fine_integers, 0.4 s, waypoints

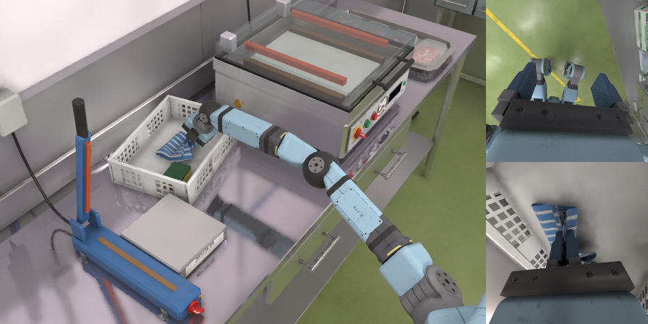R 560 -1013 904, 37 -34 -86, -64 58 -51, 4. L 575 -14 961, 0 0 -100, 0 -100 0, 94. Camera 609 420 2071, -11 -74 -66, -99 15 1
56016,-101287,90369,-11515,26002,-7113,413,57528,-1410,96059,-31410,0,6,9400

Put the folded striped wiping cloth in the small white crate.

55303,-100375,90244,-12081,26352,-5979,0,57526,-1410,96062,-31411,0,6,9400
